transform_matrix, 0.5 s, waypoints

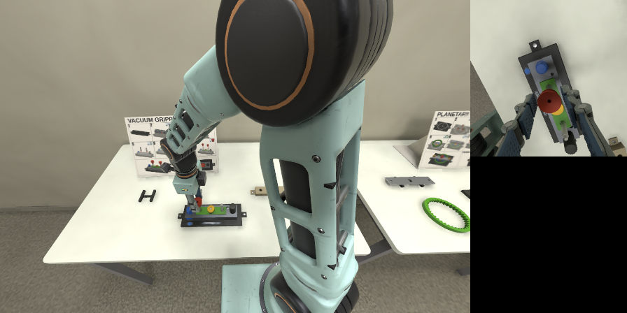R 312 269 122, 0 0 -100, 100 -9 0, 43. Base. Camera 1 133 675, 70 -2 -71, -2 -100 0
matrix: 0.093 0.996 -0.002 0.312 0.996 -0.093 0.004 0.269 0.004 -0.002 -1.000 0.122; gripper: 0.043
base: 0.000 0.000 0.000

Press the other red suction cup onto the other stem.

matrix: 0.093 0.996 -0.005 0.313 0.996 -0.093 0.001 0.269 0.001 -0.005 -1.000 0.131; gripper: 0.052
